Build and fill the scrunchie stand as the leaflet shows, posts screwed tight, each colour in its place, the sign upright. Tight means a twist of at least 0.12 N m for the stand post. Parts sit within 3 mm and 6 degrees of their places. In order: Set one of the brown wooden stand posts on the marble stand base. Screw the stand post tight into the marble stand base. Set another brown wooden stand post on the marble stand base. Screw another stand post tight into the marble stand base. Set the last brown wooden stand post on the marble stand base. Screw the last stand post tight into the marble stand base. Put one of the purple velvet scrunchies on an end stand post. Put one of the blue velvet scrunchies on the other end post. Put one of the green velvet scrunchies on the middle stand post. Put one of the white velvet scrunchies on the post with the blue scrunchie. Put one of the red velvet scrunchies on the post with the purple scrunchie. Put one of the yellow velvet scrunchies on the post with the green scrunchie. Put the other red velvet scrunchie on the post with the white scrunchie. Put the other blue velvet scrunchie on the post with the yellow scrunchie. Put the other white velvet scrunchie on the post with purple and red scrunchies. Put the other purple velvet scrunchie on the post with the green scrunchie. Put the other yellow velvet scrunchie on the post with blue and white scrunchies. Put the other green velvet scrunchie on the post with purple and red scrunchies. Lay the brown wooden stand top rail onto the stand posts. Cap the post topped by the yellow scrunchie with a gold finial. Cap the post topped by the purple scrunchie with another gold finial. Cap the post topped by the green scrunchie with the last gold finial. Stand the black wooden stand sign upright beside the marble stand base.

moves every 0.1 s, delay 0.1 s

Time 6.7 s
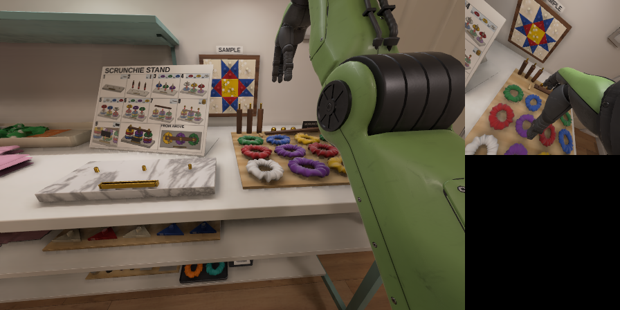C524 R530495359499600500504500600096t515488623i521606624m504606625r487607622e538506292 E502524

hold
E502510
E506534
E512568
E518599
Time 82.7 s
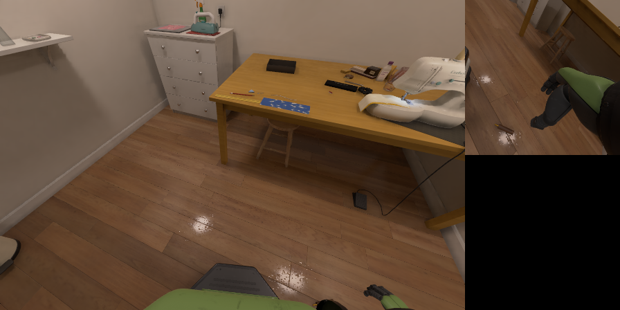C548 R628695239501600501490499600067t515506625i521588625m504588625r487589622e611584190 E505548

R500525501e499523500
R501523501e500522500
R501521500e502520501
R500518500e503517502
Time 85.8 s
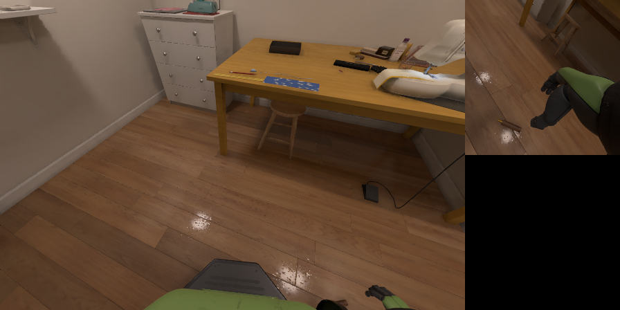C548 R629696239501600501494499600067t515506625i521588625m504588625r487589622e610586190 E505548

R500523500e500522500
R500525500e499523499
R501525501e499524499
R501525501e499524500
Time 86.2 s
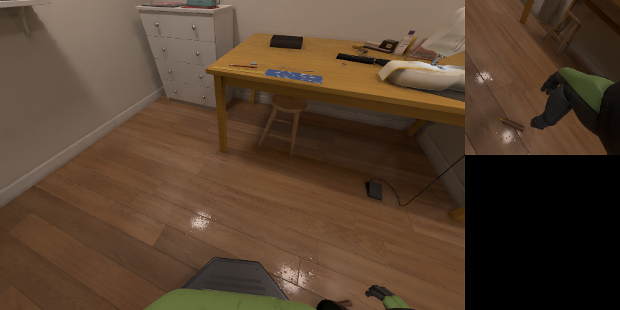C548 R629696239501600501494499600067t515506625i521588625m504588625r487589622e610586190 E505548

R501523501e501522500
R500523500e500522500
R500524500e500523500
R500525500e499524499
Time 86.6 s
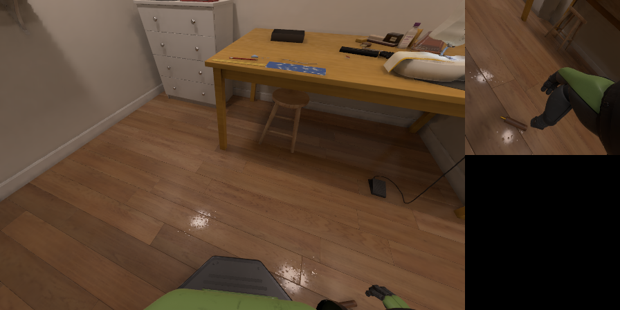C548 R629696239500600501493499600067t515506625i521588625m504588625r487589622e611586190 E505548

R500525501e499524499
R501524501e499523500
R501524501e500523500
R501525500e499524499
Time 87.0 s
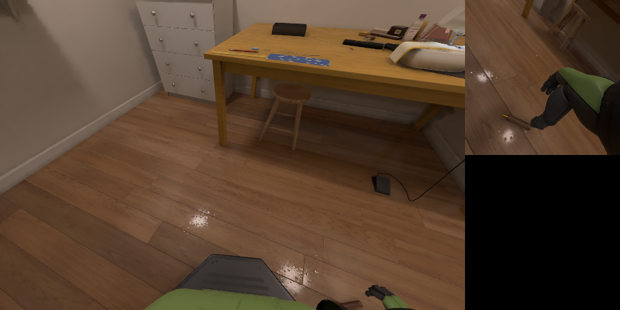C548 R629696239500600501494499600067t515506625i521588625m504588625r487589622e611586190 E505548

R500525500e499524499
R500524500e500522500
R500524501e500522500
R501524501e500523500
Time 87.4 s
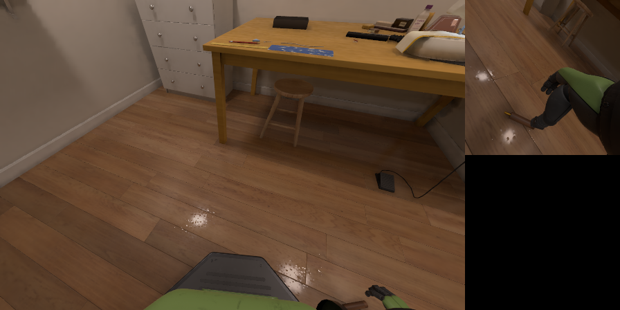C548 R629696239500600501493499600067t515506625i521588625m504588625r487589622e611586190 E505548

R501524501e499523500
R500524500e499523500
R500524500e499523499
R500524500e499523500
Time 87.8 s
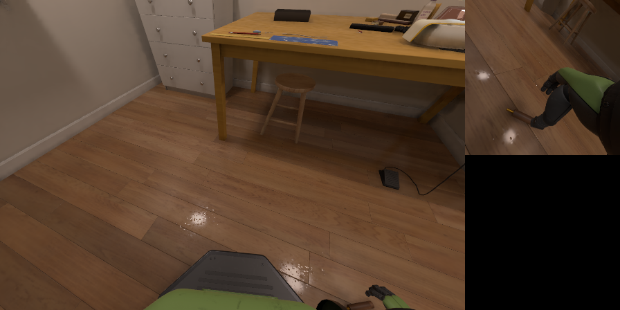C548 R629696239500600501493499600067t515506625i521588625m504588625r487589622e611586190 E505548

R501523501e501522501
R501519501e503519502
R500515500e503514502
R500510500e501510501
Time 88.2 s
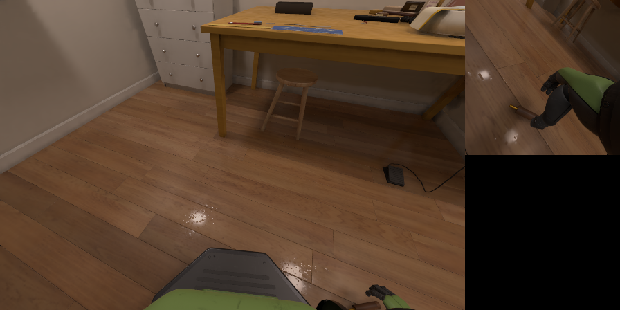C548 R630695239500600500493500600067t515506625i521588625m504588625r487589622e611584191 E505548

R500506500
hold
hold
hold
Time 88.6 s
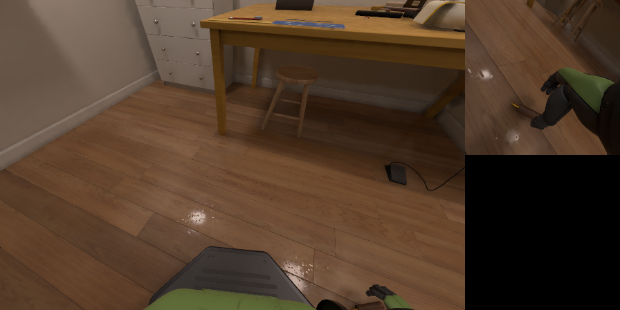C548 R630695239499600500493500600067t515506625i521588625m504588625r487589622e611584191 E505548

Rt500499500i501501500
Rt500495500i501506500m500503500r500492499
Rt500488500i502512500m501509501r501471489
Rt500484499i502513500m502515500r502455466
Rt501487498i502512499m502515500r502461451
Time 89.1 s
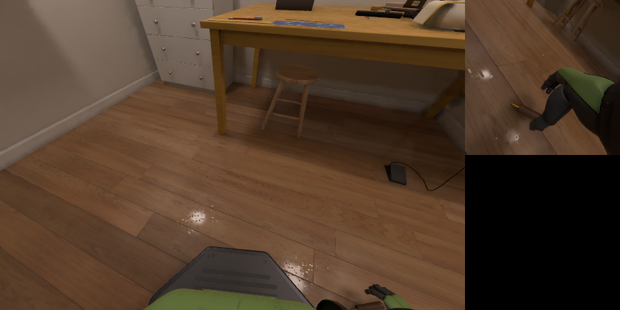C548 R630695239499600500493500600088t515495625i522600626m505597626r488560610e611584191 E505548

Rr502480460
hold
Rr501499493
Rr500500495
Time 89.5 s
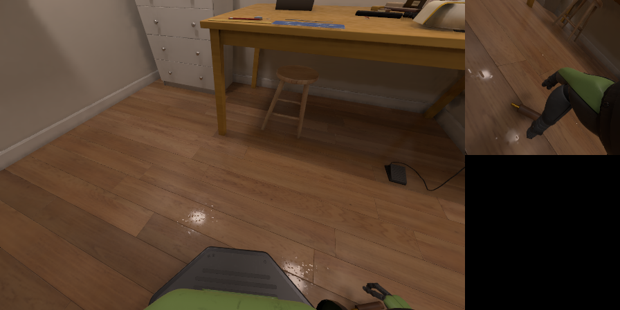C548 R630695239499600500493500600096t516488623i523604625m506606626r490540570e611584191 E505548

hold
hold
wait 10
Rt499504501i500499500m500498499
R500500501500501500500t499515502i500490501m500490500
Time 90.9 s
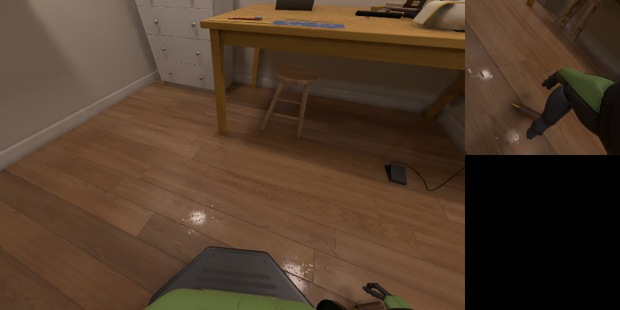C548 R630695239499600500493500600096t515489623i523603625m506606625r490540566e611584191 E505548

R501501501t500517501i500489500m500489500
R502501501500502500500m500488500
Rt500510500i500493499m500488500
Rt500507500i500489500m500488500
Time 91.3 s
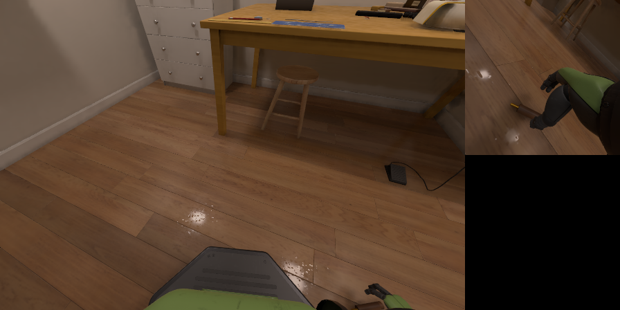C548 R630695239499600500495500600071t515506624i523591625m506592625r490540566e611584191 E505548

Rt500505500i500494500m500493500
Rt500515499i500496500r500500499
Rt500503500i500497500m500496500r500501500
R500501500t500511499i500493500m500493499r500500499
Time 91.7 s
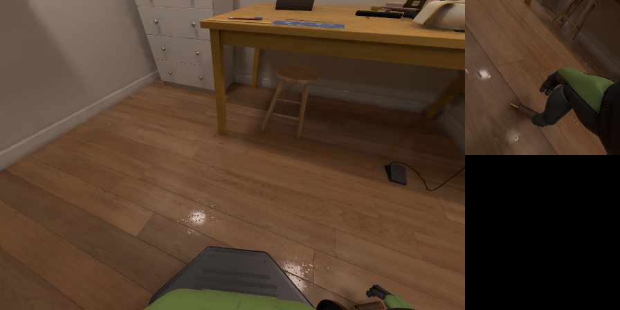C548 R630695239499600500495500600051t515518624i523584625m506584625r490540565e611584191 E505548

R500506500t500496500i500499500m500499500r500500501e500506500
R500514500t500496500i500499500m500499500e501514501
R500522501e499522500
R500527501e497527498
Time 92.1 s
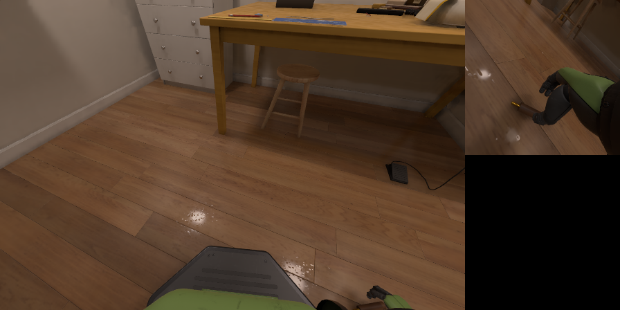C548 R630695239500600500495500600052t515514624i523581625m506581625r490540566e611584191 E505548

R500528500e496528498
R500527500e497526498
R501524501e499523500
R501519501e503518502
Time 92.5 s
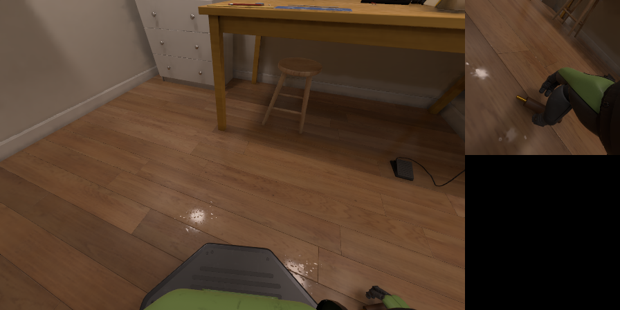C548 R630696239500600501496499600052t515513624i523580626m506580625r490540566e610585190 E505548

R501511500
hold
hold
hold
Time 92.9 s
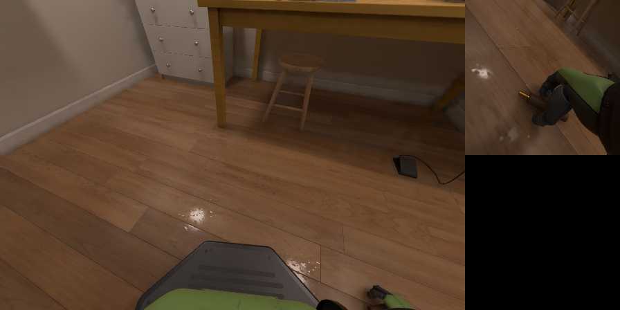C548 R630695239499600500495500600052t515513624i523580626m506580625r490540566e611584191 E505548

hold
Rt500501500m500499500
Rt500509500i500491500m500491500
Rt500512500i500488500m500488500
Rt500512500i500488500m500488500
Rt500510500i500494500
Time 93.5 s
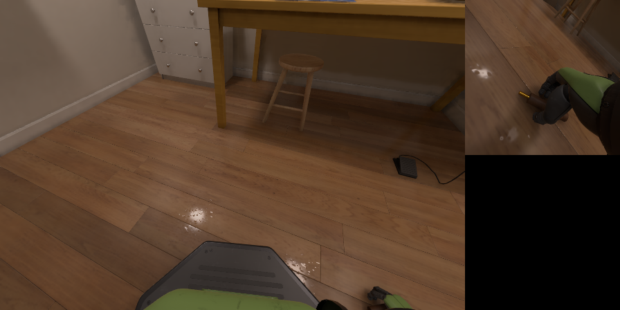C548 R630695239499600500495500600034t515522624i523571626m506571625r490540566e611584191 E505548

Rt500502500i500494500m500495500
Rt500503500m500496500
Rt500503499i500497499m500498499r500500499
Rt501516496i499493498m500493497r500500497
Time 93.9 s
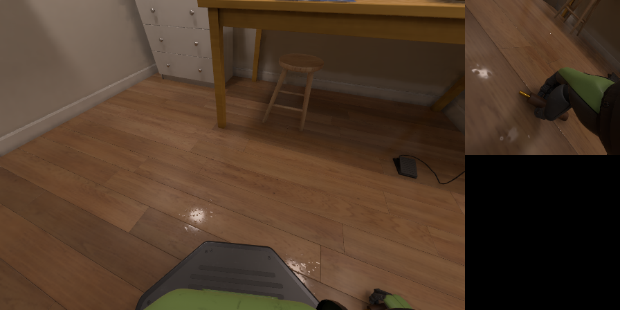C548 R630695239499600500495500600023t515527624i523564626m506565625r490540566e611584191 E505548

Rt503526491i499488496m500488495
Rr500500497
Rt502523492i499488496m499487495r500500497
Rt501520493i498489497m499489496
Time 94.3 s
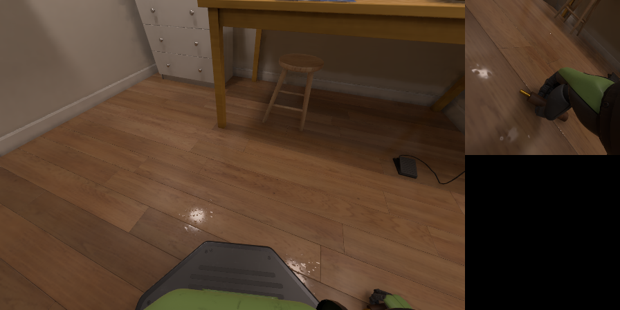C548 R630695239499600500495500600018t516531624i524563625m507564625r490540563e611584191 E505548

Rt501517494i498490497m499490496r500500497
Rt501515495i499493498m499493497r500501497
Rt501512497i499494498m500494498
R500497500t501510497r500501497
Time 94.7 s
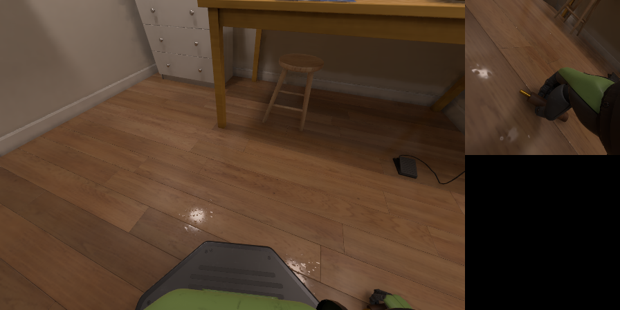C548 R630695239499600500495500600018t515530624i524563625m506564625r490541559e611584191 E505548

R500490500i499495498m500495498e500490500
R500482500t500510498i500496499r500501498e500482500
R500476500e501477501
R500475500t501512497i499494499m500494498r500501499e501476501
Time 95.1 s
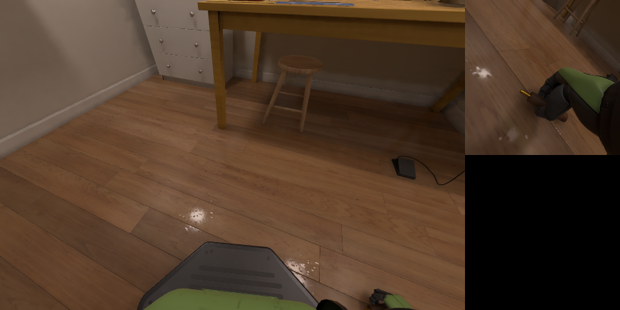C548 R630695239499600500495500600019t515529624i524563625m506564625r490542557e611582191 E505548

R499479500r500501499e500479500
R499487500t501511497i499495499
Rt500509498i500496499m499495499
Rt500507498m499496499
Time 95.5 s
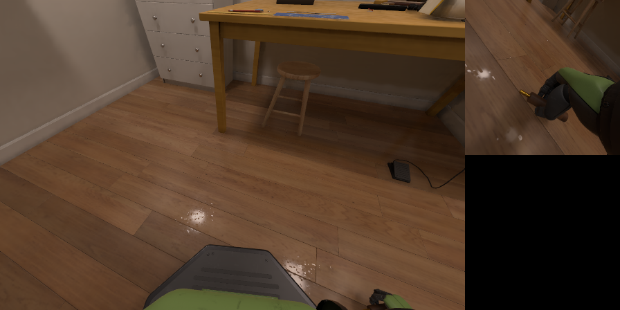C548 R630695239499600500495500600019t515530624i523563625m507564625r490543556e611584191 E505548

Rt500506498i500497499m499497499
Rt500505499i500498499r500500501
Rt500505499
R500499500t500507498i499497499r500499502
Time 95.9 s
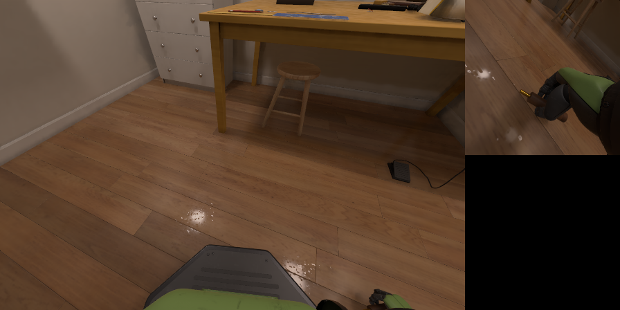C548 R630695239499600500495500600020t515529624i524563625m506564625r490543556e611584191 E505548

R500496500t500509498m500496499r500500501
R500493500i499496499m500496498r500500499
R500490500t501510497i500495499m500495498e500491500
R500487500e500488500
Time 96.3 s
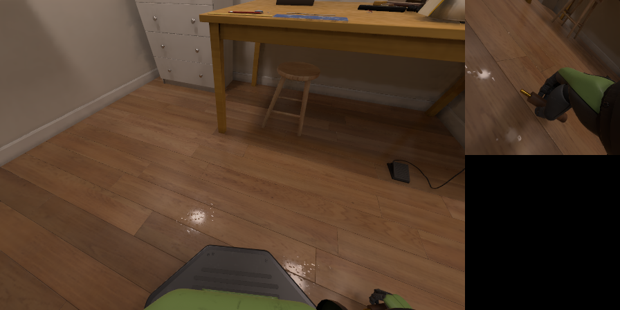C548 R630695239499600500495500600019t515529624i523563625m506564625r490543557e611583191 E505548

R500484500e500484500
R500480500e500481500
R500478500e500478500
R500475500e502475501
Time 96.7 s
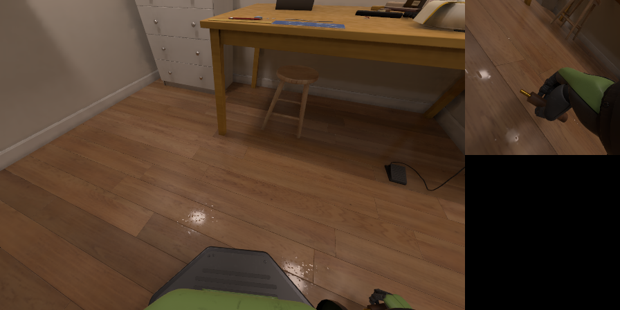C548 R630695240499600500495500600019t515529624i524563625m506564625r490543556e611583191 E505548

R500472500e504473503
R499470499e504472503
R499472499e503474502
R499476499e500478500
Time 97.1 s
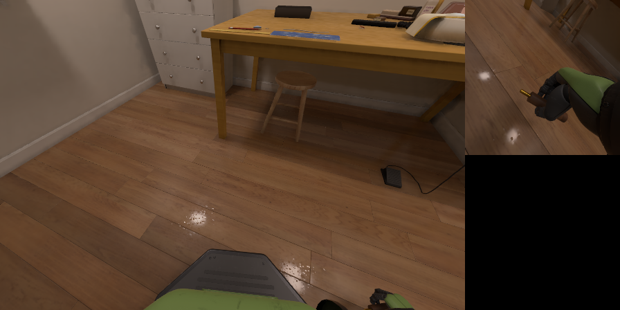C548 R630694240498600499494501600019t515529624i524563625m506564625r490543556e612581192 E505548

R499475499e500478500
R500475499e500477500
R500474499e501476501
R499474499e501477501
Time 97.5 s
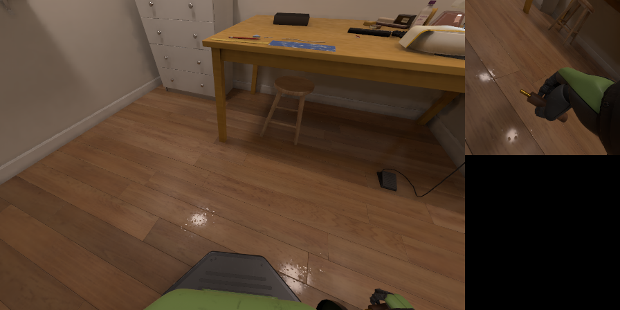C548 R630694239498600499494500600019t515529624i524563625m506564625r490543556e612581192 E505548

R499474500e501477501
R499475500e501477500
R499474499e501477500
R499476499e500478500
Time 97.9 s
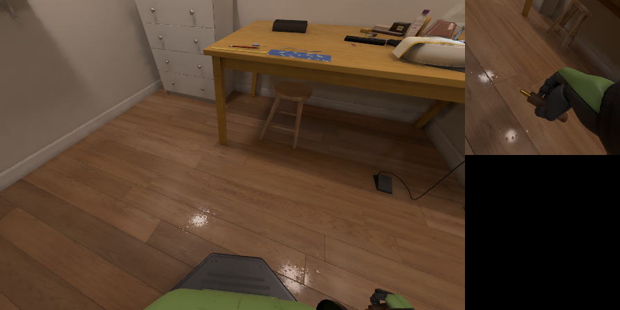C548 R630694240498600499494501600019t515529624i524563625m506564625r490543556e612581192 E505548

R499475499e500478500
R499475499e500477500
R500474500e501476501
R500475500e500478500
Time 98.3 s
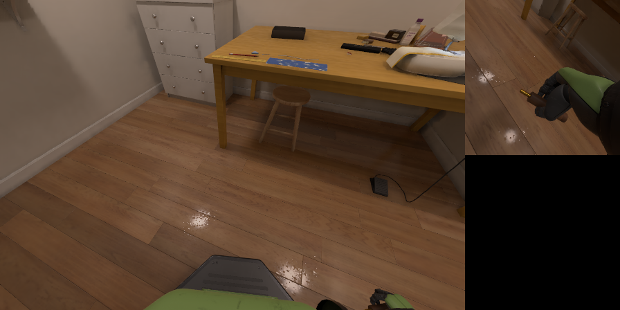C548 R630694239498600499494501600019t515529624i524563625m506564625r490543556e612581192 E505548

R499475500e500478500
R499475499e500477500
R499475499e501477500
R500475499e501477500
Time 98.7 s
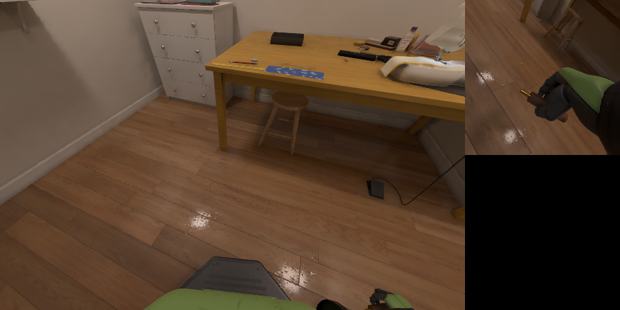C548 R630694240498600499494500600019t515529624i524563625m506564625r490543556e612581192 E505548

R499475499e500477500
R499475500e500477500
R499474500e501476501
R499475500t501510497i499494498e500477500
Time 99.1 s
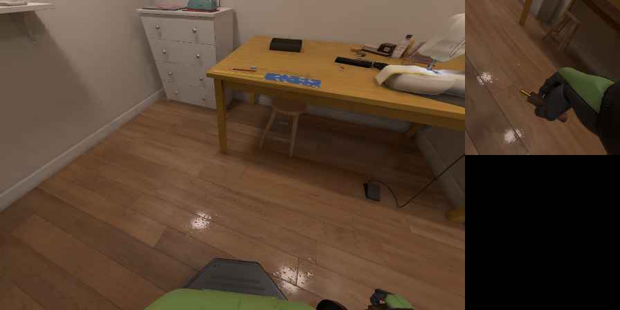C548 R630694240498600499494500600019t515529624i524563625m506564625r490543556e612581192 E505548

R499475499e500477500
R499475499e500477500
R500474499t501512497m500494498e501476501
R500475500t501513496i499494498e500477500
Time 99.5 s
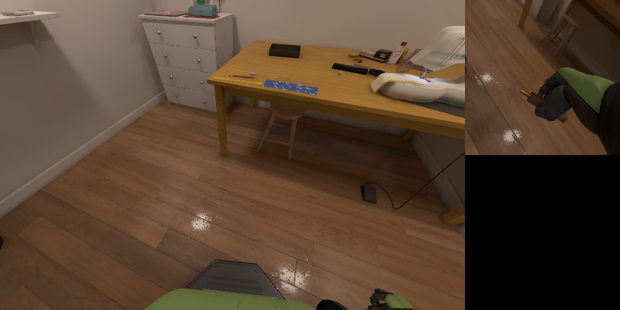C548 R630694239498600499494500600019t515529624i524563625m506564625r490543556e612581192 E505548

R499475500e501477501
R499475499e500477500
R499475499e500477500
R500477499e499479500
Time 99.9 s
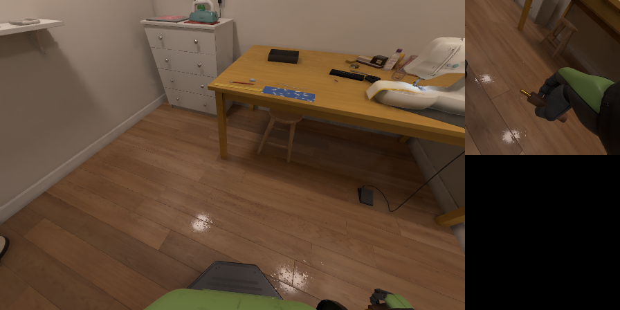C548 R630694239498600499494500600019t515530624i524563625m506564625r490543556e612581191 E505548

R499479500t501514497i499493498m500493497e498481498
R499483500e497484498
R500487500e499488499
R500491500t501513496i499494498
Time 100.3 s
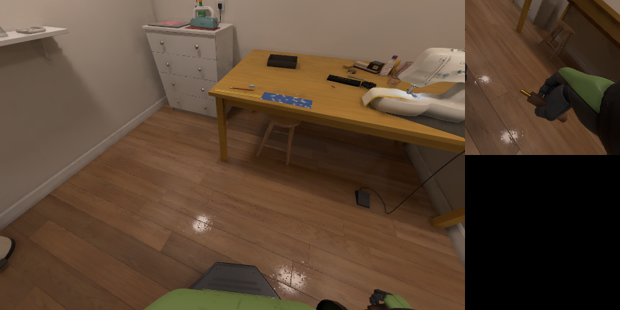C548 R630695239499600500495500600019t515530624i524563625m507564625r490543556e611583191 E505548

R500494501t501511497m500495498
Rt501509498i499495499
Ri499496499m500496499
hold
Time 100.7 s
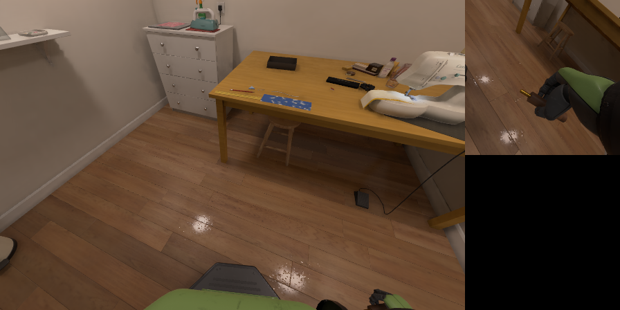C548 R630695239499600500495500600019t515529624i524563625m507564625r490543556e611584191 E505548

Rt500509498
Rt500507498i499496499m499496498
Ri499497499
R499501503502502501500t500506498m499497498
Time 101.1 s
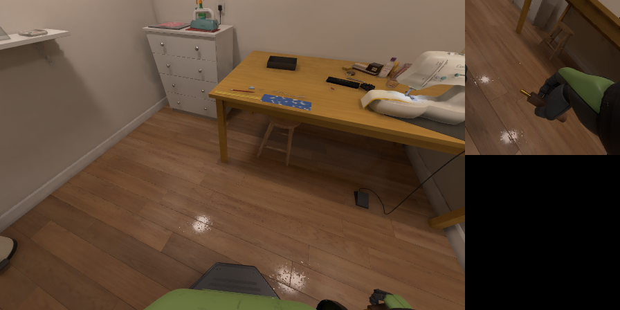C548 R630695239499600500495500600019t515529624i523563625m507564625r490543556e611584191 E505548

R496502508503504502500i500497499m500497499r500500501
R493505515505508504500t501509498i500496499m500496499
R491507521507511505500t501513496i500494498m500494498
R489508525509512506500t501515496i499493498m500493497
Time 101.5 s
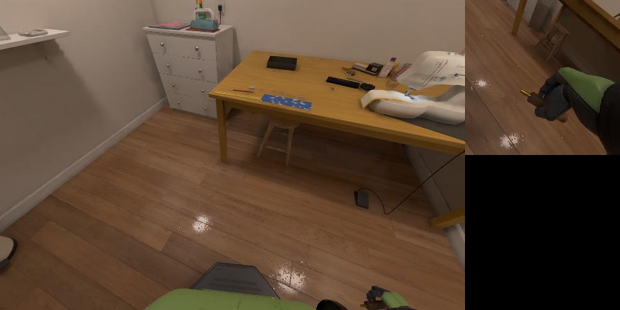C548 R628696244495600506503494600019t515529624i523563625m506564625r490543557e608589190 E505548

R488508525509511507500r500500499
R487507526509511508500
R486507528509511508500t501513496
R485506529508511508500
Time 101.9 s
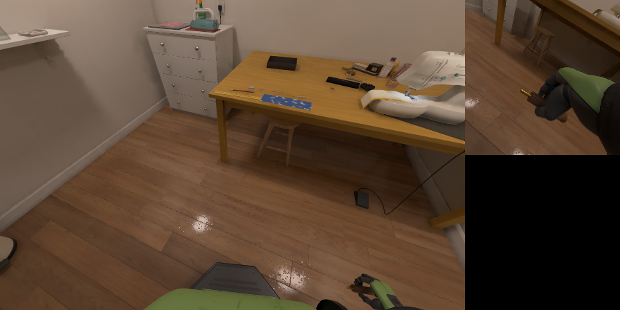C548 R622699256486597520521483596019t515530624i523563625m507564625r490543556e602599191 E505548

R484506530508511509500
R483505532509510509500t501512497m499494498
R483504533509509509500i499494499
R482503534509509510500
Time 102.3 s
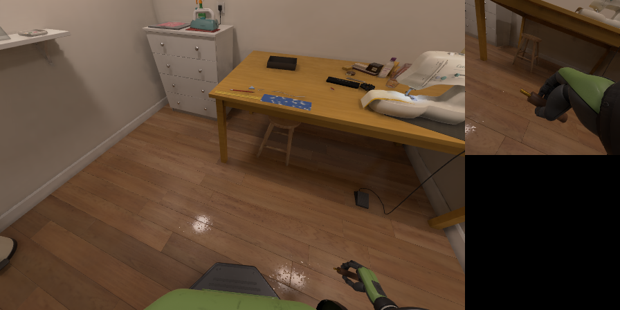C548 R615702270477591535538475589019t515530624i523563625m506563625r490543556e595609194 E505548

R481502534509509511500m500494498
R480501536509509511500
R481499537509508511500t501510497i500495498m500495498
R481498538509508511500t500509498m500496499
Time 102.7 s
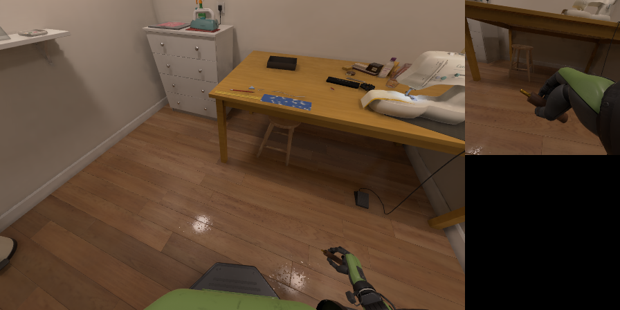C548 R607702285469581550553472580019t515529624i523563625m506563625r490543556e587619200 E505548

R481497538508507511500t500508498i500496499
R480497539508507511500
R479496538508506511500t501509498
R477494538508505511500
